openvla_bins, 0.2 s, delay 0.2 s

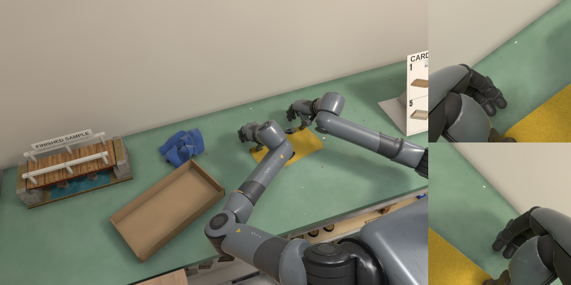R 322 -79 1329, 2 57 82, -52 -69 50, 40, tips 17 19 124, 26 75 125, 6 75 125, -15 75 121. L 150 1 1280, 2 57 82, 43 73 -53, 40, tips 17 -18 123, 26 -75 124, 6 -75 124, -15 -75 121. Camera 1027, -7 -63 -77

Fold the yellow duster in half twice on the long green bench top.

131 132 124 128 128 128 105 128 128 128 128 128 128 128 128 128 128 128 128 130 131 125 130 129 127 107 128 128 128 128 128 128 128 128 128 128 128 128
